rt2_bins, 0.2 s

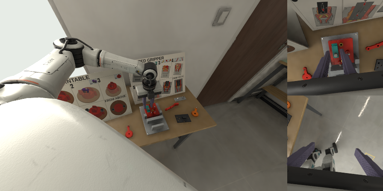R 327 -301 297, 0 0 -100, -42 -91 0, 128. L 444 216 70, 0 0 -100, 75 -66 0, 32. Base. Head 34 49. Camera 135 43 570, 55 37 -75, 55 -83 0

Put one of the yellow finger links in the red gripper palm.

0 128 128 128 128 128 128 0 121 133 162 128 128 153 191 128 128 128 128 128
